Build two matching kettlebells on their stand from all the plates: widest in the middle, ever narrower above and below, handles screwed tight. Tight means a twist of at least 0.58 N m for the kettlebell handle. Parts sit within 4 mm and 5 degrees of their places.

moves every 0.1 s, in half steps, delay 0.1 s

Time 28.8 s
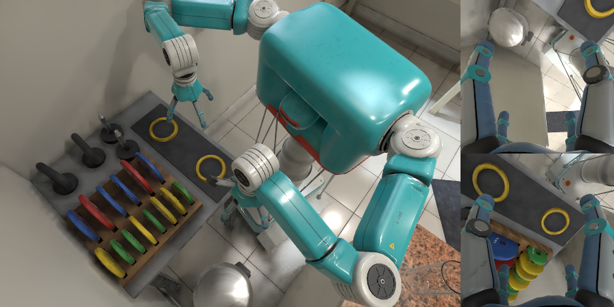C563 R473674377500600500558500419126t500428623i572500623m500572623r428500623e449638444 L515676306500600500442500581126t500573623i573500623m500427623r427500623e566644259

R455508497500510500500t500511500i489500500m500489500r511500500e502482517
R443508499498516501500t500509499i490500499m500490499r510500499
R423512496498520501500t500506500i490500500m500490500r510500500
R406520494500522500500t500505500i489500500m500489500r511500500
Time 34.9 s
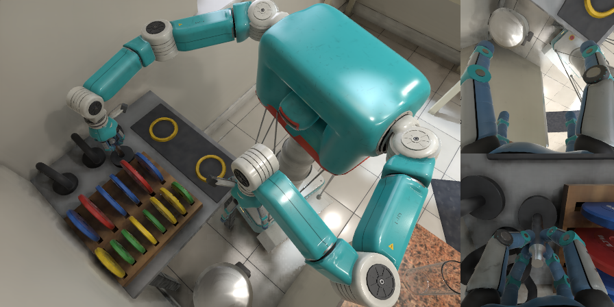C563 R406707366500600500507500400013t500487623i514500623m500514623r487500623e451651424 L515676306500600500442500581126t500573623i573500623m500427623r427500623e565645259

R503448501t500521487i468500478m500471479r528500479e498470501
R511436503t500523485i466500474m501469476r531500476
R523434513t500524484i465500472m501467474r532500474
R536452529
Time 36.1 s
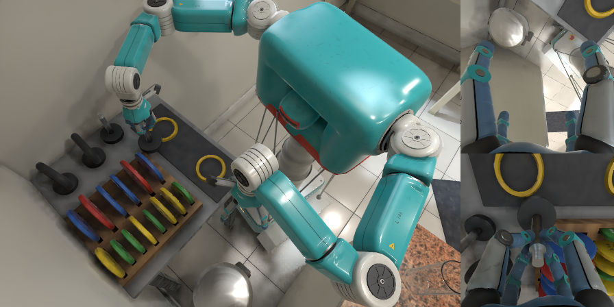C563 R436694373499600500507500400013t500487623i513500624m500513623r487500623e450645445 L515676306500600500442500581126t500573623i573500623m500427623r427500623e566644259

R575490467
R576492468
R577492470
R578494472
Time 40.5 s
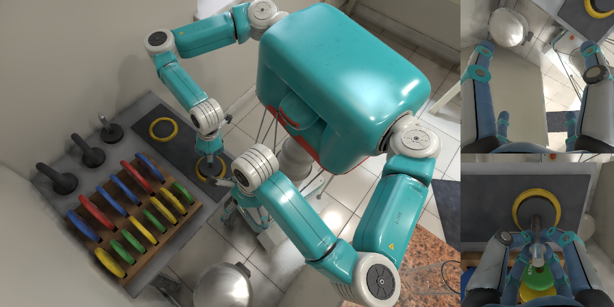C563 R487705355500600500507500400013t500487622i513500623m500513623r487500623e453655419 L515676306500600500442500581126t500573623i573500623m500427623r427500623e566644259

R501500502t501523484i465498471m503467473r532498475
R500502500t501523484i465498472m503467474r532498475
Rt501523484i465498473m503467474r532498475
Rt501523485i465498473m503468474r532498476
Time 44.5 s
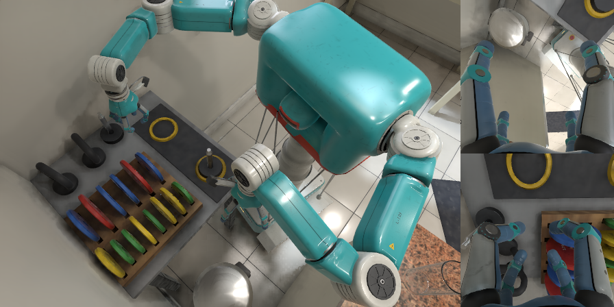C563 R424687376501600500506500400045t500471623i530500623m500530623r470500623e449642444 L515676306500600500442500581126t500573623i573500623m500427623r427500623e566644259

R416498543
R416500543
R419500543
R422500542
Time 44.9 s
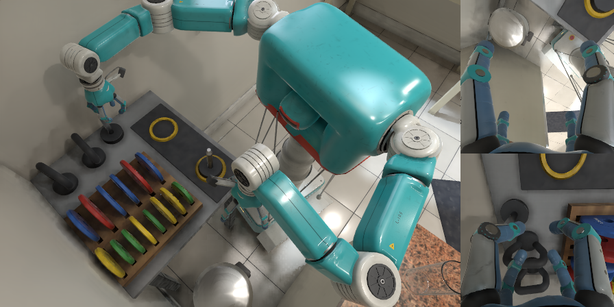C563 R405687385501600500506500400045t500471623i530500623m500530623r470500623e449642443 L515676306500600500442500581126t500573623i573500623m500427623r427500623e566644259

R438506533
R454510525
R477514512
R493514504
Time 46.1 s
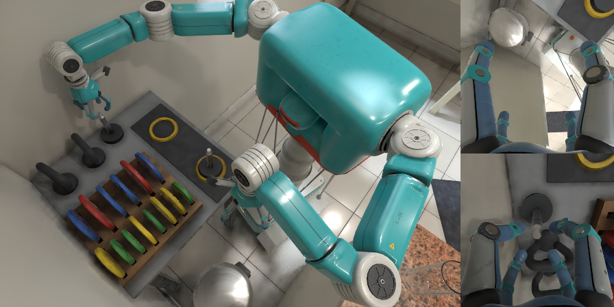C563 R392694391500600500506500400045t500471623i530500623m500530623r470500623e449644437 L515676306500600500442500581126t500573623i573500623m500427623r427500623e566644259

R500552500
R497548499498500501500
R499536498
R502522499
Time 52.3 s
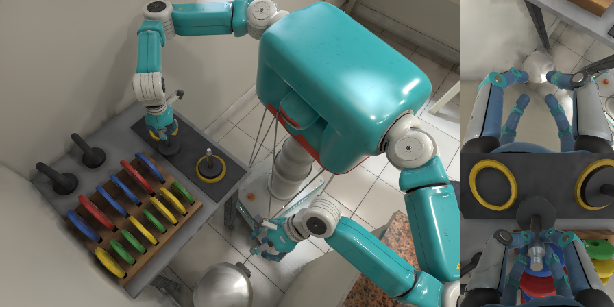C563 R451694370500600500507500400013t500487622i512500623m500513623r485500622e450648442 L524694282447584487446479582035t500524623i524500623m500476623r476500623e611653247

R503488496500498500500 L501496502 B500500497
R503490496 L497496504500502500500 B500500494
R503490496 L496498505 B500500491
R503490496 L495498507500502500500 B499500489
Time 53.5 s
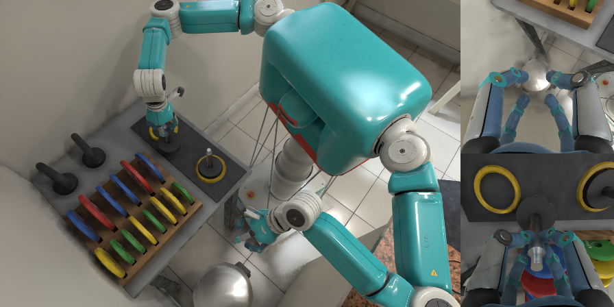C563 R451694373499600501504501400013t500487622i512500623m500513623r485500622e455648445 L513694289446584493456480588035t500524623i524500623m500476623r476500623e595655245

R505488470500492500500 L497496506 B499494478
R505490470500492500500 L498498508500502500500 B499493477
R504490469498492501500 L498498508 B500492476
R504490469498492501500 L498496508 B500491475
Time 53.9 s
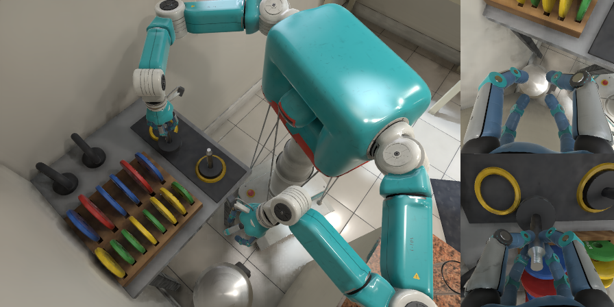C563 R451694373500600501504501400013t500487622i512500623m500513623r485500622e459648445 L507694294446584496462480590035t500524623i524500623m500476623r476500623e586656244

R503490467501492502500 L497496506 B500490475
R506490465501492502500 L501496506 B501489473
R506490465500492500500 L499496507501502502500 B502488472
R502490465500490500500 L498498508 B502487473
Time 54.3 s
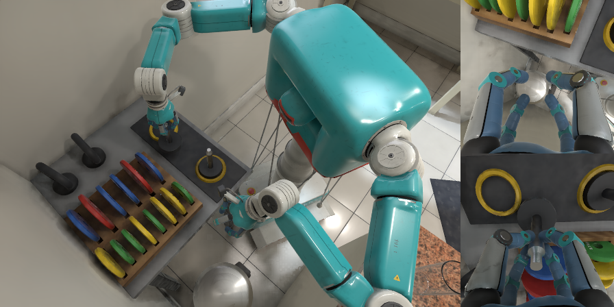C563 R451694374500600501503501400013t500487622i512500623m500513623r485500622e464648445 L501694300446584500469480593035t500524623i524500623m500476623r476500623e575656244

R503490460498490501500i468501474r531501476 B502486474
R507488458498490501500i468501473r531501476 L504496503 B502485475
R505488459500490500500i468501473r531501476 B502484477
R505488459501490502500i468501474r531501476 L504496503500498500500 B501483477
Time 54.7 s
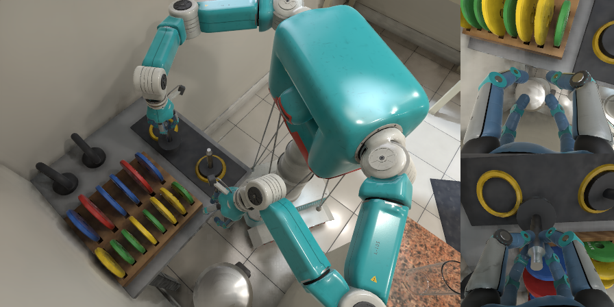C563 R451694375500600500502500400013t500487622i512500623m500513623r485500622e469648445 L494694306446584505477479595035t500524623i524500623m500476623r476500623e563657244

R504490461499490503500i468501474r531501476 L505496504 B501482477
R506490465498490501500i468501474r531501476e502492465 L504496507 B501481475
R504490469500492500500i468501474r531501476 L501496506 B501480477
R504490466500492500500i468501474r531501476 B501479478
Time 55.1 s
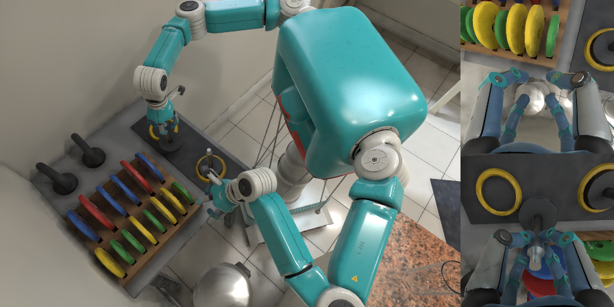C563 R451694374500600500503500400013t500487622i512500622m500513623r485500622e474647443 L489694312446584509483479596035t500524623i524500623m500476623r476500623e553657245

R506488465498492501500i468501474r531501476 L504496503 B502478479
R506490465500492500500i468501474r531501476 L505496502 B501477482
R503490467501492502500i468501474r531501476 L504498500500498500500 B501476486
R508488464501490502500i468501474r531501476 L510496497 B501476483
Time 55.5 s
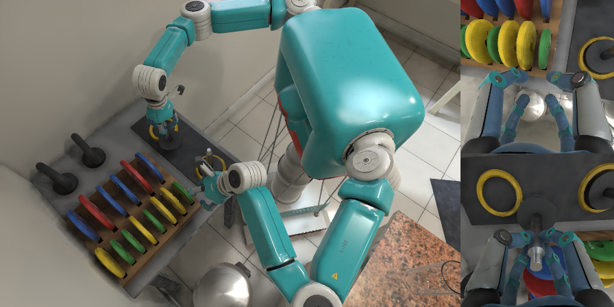C563 R451695374500600500503500400013t500487622i512500622m500513623r485500622e478647441 L485694318447584512489479597035t500524623i524500623m500476623r476500623e544657246

R505490475i468501474r531501476 L504496503 B501475485
R504492478500494500500i468501474r531501476 L504496500 B501474486
R504488478498494501500i468501474r531501476 L504496500 B500474487
R505488479498494501500i468501474r531502476 L506498499500498500500 B500473491
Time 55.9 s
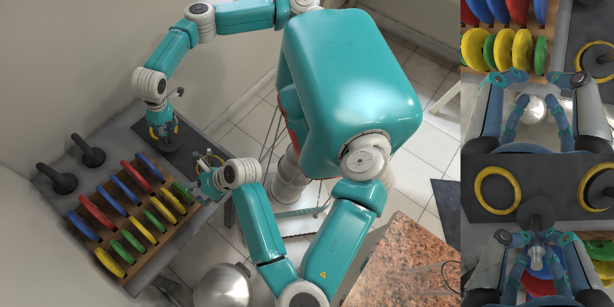C563 R450694373500600501504501400013t500487622i512500623m500513623r485500622e482646439 L482694322448584514493479598035t500524623i524500623m500476623r476500623e537657248

R508488480i468501474r531502476 B501473489
R502490487501498502500i468502474r531502476 B501472491
R502492487501496502500i468502474r531502476 L505496497500498500500 B500471497
R507488483500494500500i468502474r531502476 L510494493 B500471498
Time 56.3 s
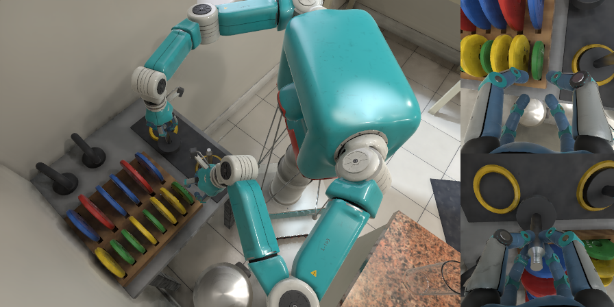C563 R450695372500600500504500400013t500487622i512500623m500513623r485500622e484646437 L481694324448584515495479598035t500524623i524500623m500476623r476500623e534657248

R507488487i468502474r531502476 L508496494500498500500
Ri468502474r531502476 L504498498
R503490501i468502474r531502476 L504496500
R504490498i468502474r531502476 L506496499
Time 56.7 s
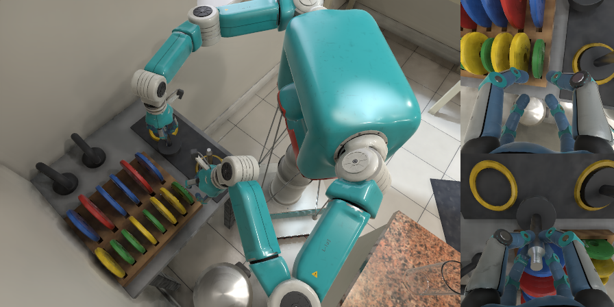C563 R451694370500600500507500400013t500487622i512500623m500513623r485500622e485646435 L481694323448584515494479598035t500524623i524500623m500476623r476500623e534657248

Ri468502474r531502476
Ri468502474r531502476
Ri468502474r531502476
Ri468502474r531502476
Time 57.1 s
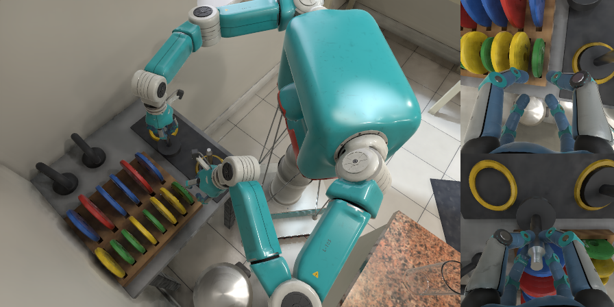C563 R451694370500600500506500400013t500487622i512500623m500513623r485500622e485646435 L482694323448584515494479598035t500524623i524500623m500476623r476500623e534657248

Ri468502474r531502476
Ri468502474r531502476
Ri468502474r531502476 B500500500
R501490506i468502474r531502476
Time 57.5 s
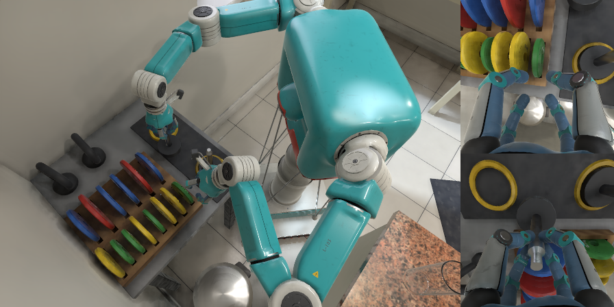C563 R451694370500600500506500400013t500487622i512500622m500513623r485500622e485646435 L482694323448584515494479598035t500524623i524500623m500476623r476500623e534657248

R497490515i468502474r531502476
R490494532i468502474r531502476
R482496551i468502474r531502476
R476496565i468502474r531502476
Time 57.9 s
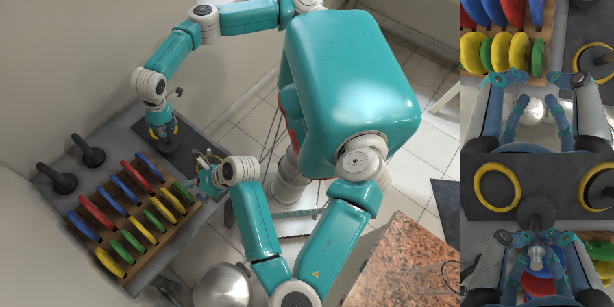C563 R450695374500600500506500400013t500487622i512500622m500513623r485500622e484646438 L482694323448584515494479598035t500524623i524500623m500476623r476500623e534657248

R474496571i468502474r531502476
R476498570i468502474r531502476
R474498566i468502474r531502476
R479502554i468502474r531502476
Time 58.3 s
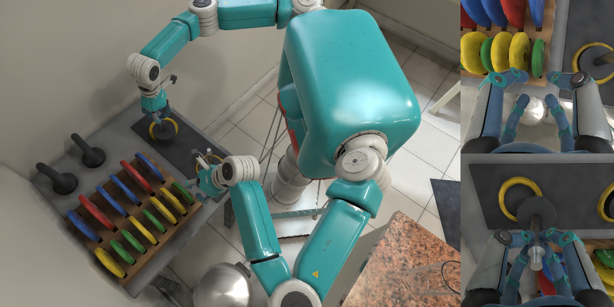C563 R443696388500600500506500400013t500487622i512500622m500513623r485500622e483648449 L482694323448584515494479598035t500524623i524500623m500476623r476500623e534657248

R486510537i468502474r531502476
R496514518i468502474r531502476
R500512504i468502474r531502476
R503504501i468502474r531502476
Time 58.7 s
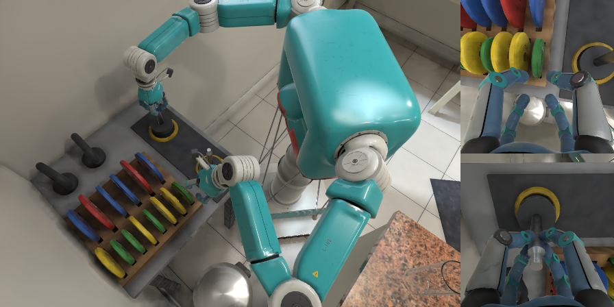C563 R440701397500600500506500400013t500487622i512500622m500513623r485500622e484650455 L482694323448584515494479598035t500524623i524500623m500476623r476500623e534657248

Ri468502474r531502476
Ri468502474r531502476
R502490499i468502474r531502476
R502490499i468502474r531502476
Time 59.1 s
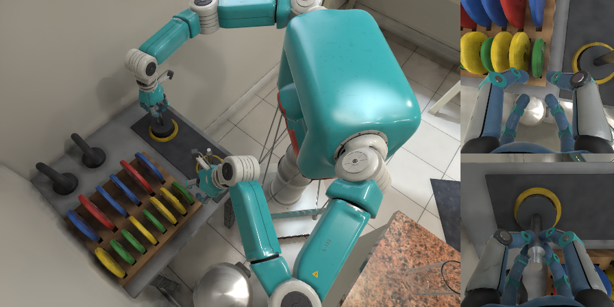C563 R440702397500600500506500400013t500487622i512500622m500513623r485500622e484651455 L482694323448584515494479598035t500524623i524500623m500476623r476500623e534657248

Ri468502474r531502476
Ri468502474r531502476
Ri468502474r531502476
R504488500i468502474r531502476
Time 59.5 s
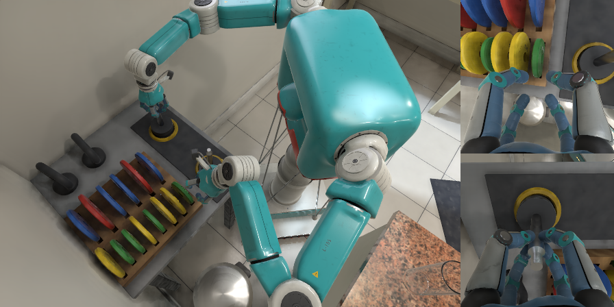C563 R440703397500600500506500400013t500487622i512500622m500513623r485500622e484651455 L482694323448584515494479598035t500524623i524500623m500476623r476500623e534657248

Ri468502474r531502476
Ri468502474r531502476
Ri468502474r531502476
Ri468502474r531502476
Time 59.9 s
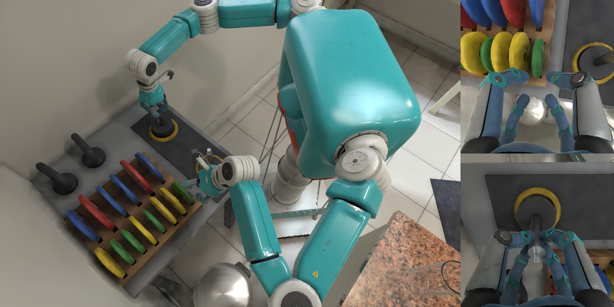C563 R440702397500600500506500400013t500487622i512500622m500513623r485500622e484651455 L482694323448584515494479598035t500524623i524500623m500476623r476500623e534657248

Ri468502474r531502476
R501490497i468502474r531502476
R501492497i468502474r531502476
R503496496i468502474r531502476
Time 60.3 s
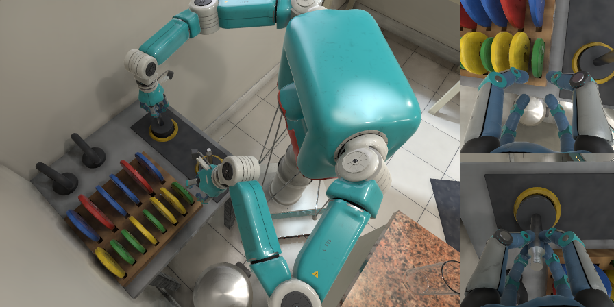C563 R440703396500600500506500400013t500487622i512500622m500513623r485500622e484651455 L482694323448584515494479598035t500524623i524500623m500476623r476500623e534657248

R504500498i468502474r531502476
R503502501i468502474r531502476
R501500502i468502474r531502476
R503500501i468502474r531502476
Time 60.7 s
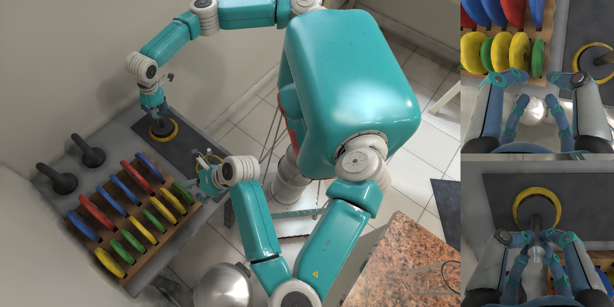C563 R440705396500600500506500400013t500487622i512500622m500513623r485500622e484652455 L482694323448584515494479598035t500524623i524500623m500476623r476500623e534657248

R503500501i468502474r531503476
Ri468502474r531503476
Ri468503474r531503476
Ri468503474r531503476
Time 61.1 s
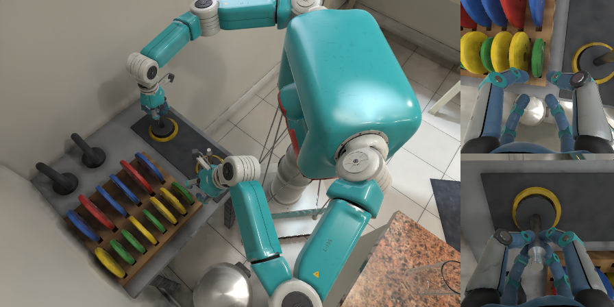C563 R440705396500600500507500400013t500487622i512500622m500513623r485500622e484653455 L482694323448584515494479598035t500524623i524500623m500476623r476500623e534657248

Ri468503474r531503476
Ri468503474r531503476
R499494503i468503475r531503477
R499490503i468503475r531503477
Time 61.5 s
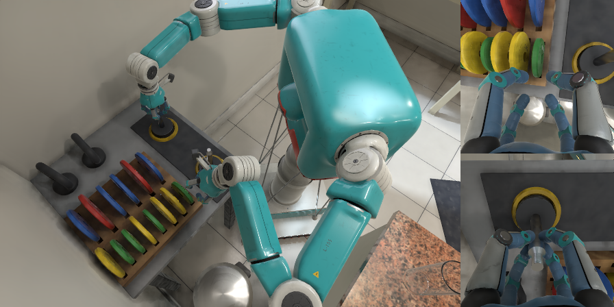C563 R440705396500600500507500400013t500487622i512500622m500513623r485500622e484653455 L482694323448584515494479598035t500524623i524500623m500476623r476500623e534657248

R501486502i468503474r531503476
R502482499i468503474r531503476
Ri468503475r531503477
R504484498i468503475r531503477
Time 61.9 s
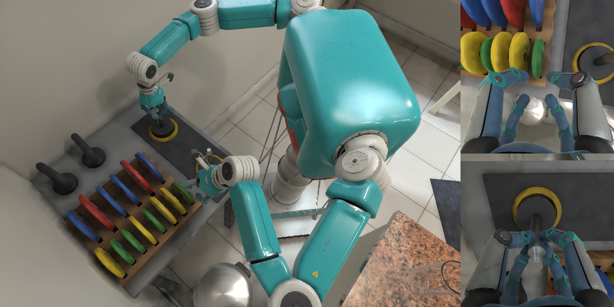C563 R439704396500600500506500400013t500487622i512500622m500513623r485500622e484652455 L482694323448584515494479598035t500524623i524500623m500476623r476500623e534657248

R504490498i468503475r531503477
R502494499i468503474r531503476
R503498501i468503474r531503476
R503498501i468503474r531503476e499498503
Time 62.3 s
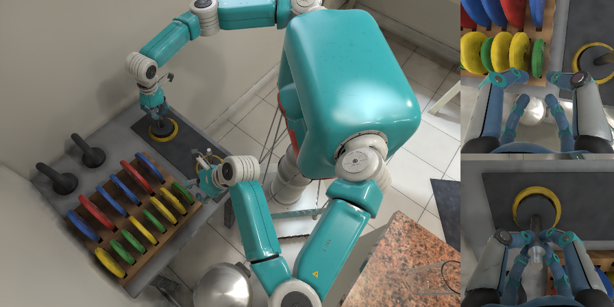C563 R440705396500600500506500400013t500487622i512500623m500513623r485500622e484652454 L482694323448584515494479598035t500524623i524500623m500476623r476500623e534657248

R503500501i468503474r531503476
R501500502i468503475r531503477
R501500502i468503475r531503477
R501500502i468503474r531503477
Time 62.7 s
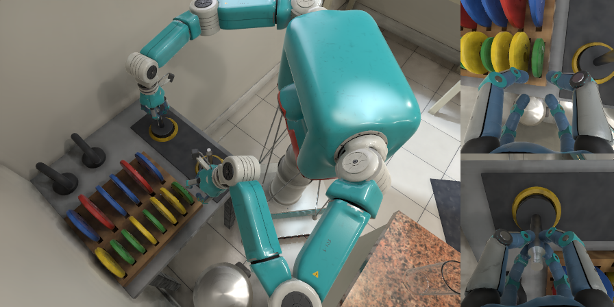C563 R440705396500600500506500400013t500487622i512500623m500513623r485500622e484652455 L482694323448584515494479598035t500524623i524500623m500476623r476500623e534657248

Ri468503474r531503477
Ri468503474r531503477
R500506500t500516490i476502484m500475484r523502485
Rt500505498i492501497m500492497r508501497
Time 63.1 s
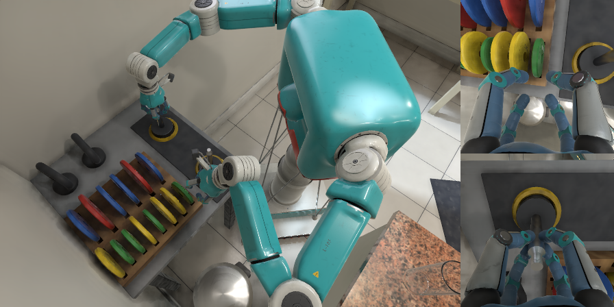C563 R440705396500600500506500400013t500487622i512500623m500513623r485500622e484652455 L482694323448584515494479598035t500524623i524500623m500476623r476500623e534657248

Rt500499500i501500500m500501500r499500500
Rt500498500i502500500m500502500r498500500
Rt500497499i502500499m500503499r497500500
Rt500496499i502500498m500505499r495500500
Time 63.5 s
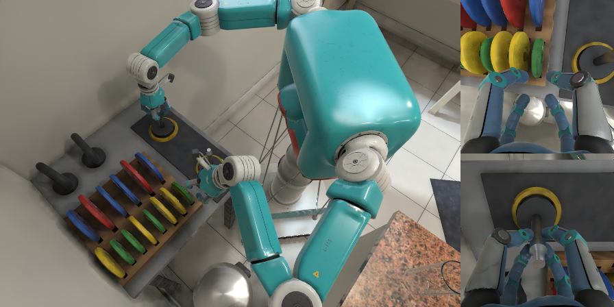C563 R440705396500600500506500400018t500484623i517500624m500515623r484500622e484653455 L482694323448584515494479598035t500524623i524500623m500476623r476500623e534657248

Rt500486500i513500499m500514500r486500501
Rt500479501i523500498m500520501r480500501
Rt500485501i520500500r484500501
Ri510500500m500510500
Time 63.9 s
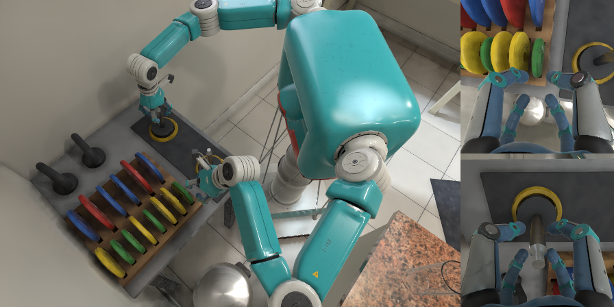C563 R439706396500600500506500400049t500467623i532500623m500530623r469500623e484653455 L482694323448584515494479598035t500524623i524500623m500476623r476500623e534657248

hold
hold
Ri499500500
hold
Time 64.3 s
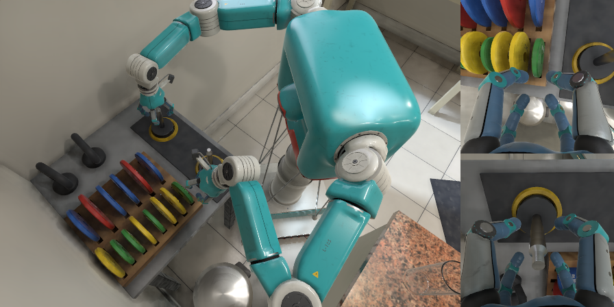C563 R440706396500600500506500400059t500464623i538500623m500536623r464500623e484653455 L482694323448584515494479598035t500524623i524500623m500476623r476500623e534657248

hold
R504496503t500505500i496500500m500495500r505500500
R505494504t500512500i489500500m500488500r512500500
Rt500512500i489500500m500488500r512500500
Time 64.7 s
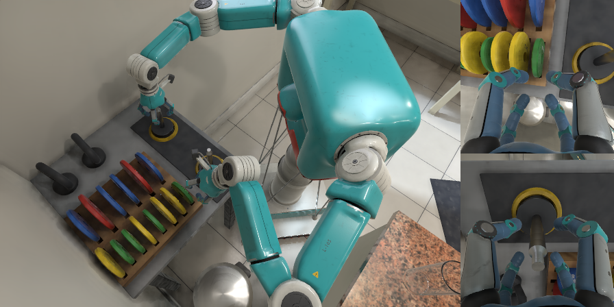C563 R440706396500600500506500400054t500466623i535500623m500534623r466500623e484653455 L482694323448584515494479598035t500524623i524500623m500476623r476500623e534657248

Rt500512500i489500500m500488500r512500500
Rt500505500i489500500m500495500r506500500
Rt500505500i496500500m500495500r506500500
Ri495500500m500496500
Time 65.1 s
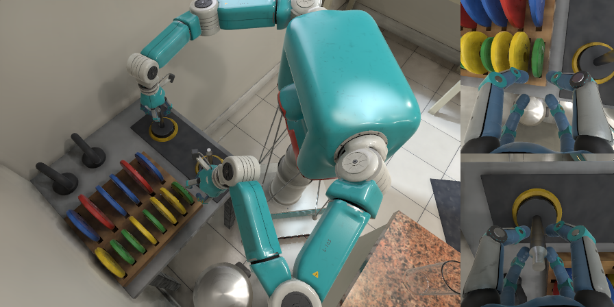C563 R440706397500600500506500400030t500479623i522500623m500523623r478500623e484653455 L482694323448584515494479598035t500524623i524500623m500476623r476500623e534657248

Rt500503499i496500499m500495498r505500498
Rt500508496i488500495m500487494r513500494
Rt500500501i499500500m500499500r501500500
Rt500501502i499500502m500500502r501500502
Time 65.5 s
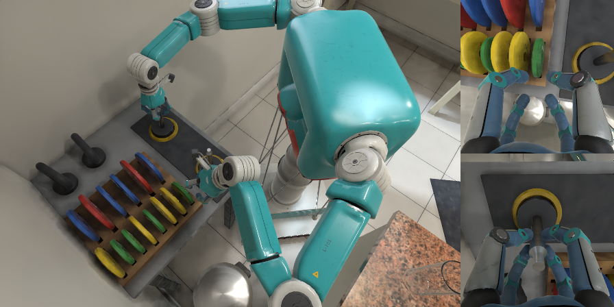C563 R440706397500600500506500400017t500484621i516500621m500515621r485500621e484653455 L482694323448584515494479598035t500524623i524500623m500476623r476500623e534657248

Rt500502499i496500499m500497499r503500499
Rt500514492i480500489m500480489r520500489
Rt500523486i469500478m500469479r531500478
Rt500522486i468500477m500469478r531500477
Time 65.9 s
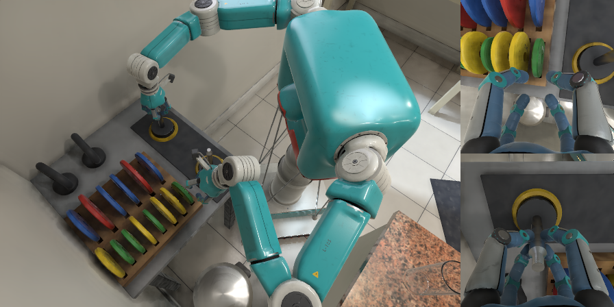C563 R440706397500600500506500400014t500486621i514500622m500514621r487500621e484653455 L482694323448584515494479598035t500524623i524500623m500476623r476500623e534657248

Ri469500477m500471478
hold
Rm500471478
hold
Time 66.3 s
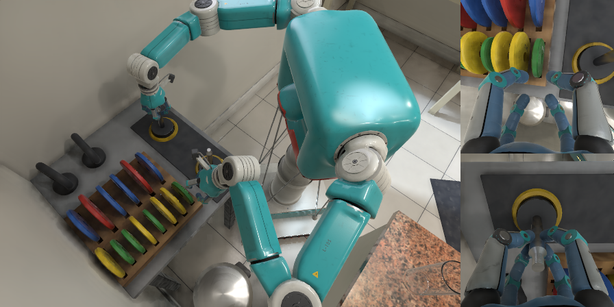C563 R440706397500600500506500400013t500487622i514500622m500513621r487500621e484653455 L482694323448584515494479598035t500524623i524500623m500476623r476500623e534657248

hold
R502494499498502501500
R502494499498506501500
R500494500500512500500
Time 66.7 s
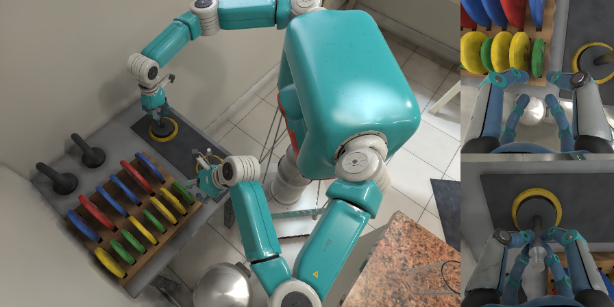C563 R440706397500600500505500400013t500487622i514500622m500513621r487500621e484653456 L482694323448584515494479598035t500524623i524500623m500476623r476500623e534657248

R500494500500516500500
R503494501500520500500
R504492500500522500500
R503492501500524500500
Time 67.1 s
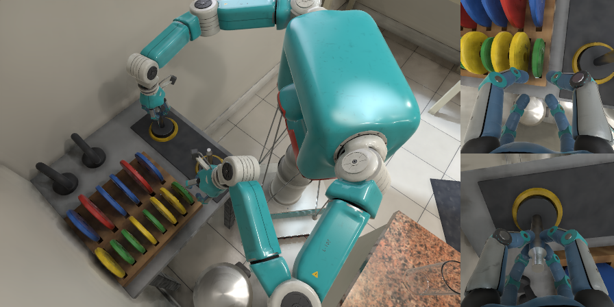C563 R440706397500600500492500400013t500487622i514500621m500513621r487500621e484654455 L482694323448584514494479598035t500524623i524500623m500476623r476500623e534657248

R502494499500524500500
R502494499500524500500
R502494499498524501500
R500496500498522501500
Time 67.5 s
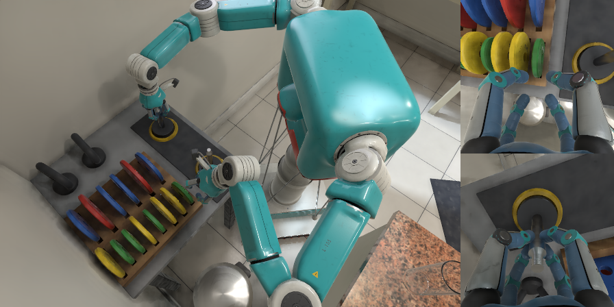C563 R440707397500600500475500403013t500486622i514500621m500513621r487500621e484654455 L482694323448584515494479598035t500524623i524500623m500476623r476500623e534657248

R500496500500520500500
R500496500501514502500
R500498500501510502500
hold
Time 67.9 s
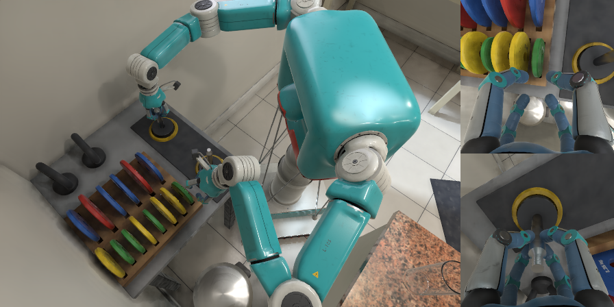C563 R439707397500600500464500407013t500487622i514500621m500513621r487500621e484654455 L482694323448584515494479598035t500524623i524500623m500476623r476500623e534657248

hold
hold
hold
Rt500514492i477500486m500477486r523500486
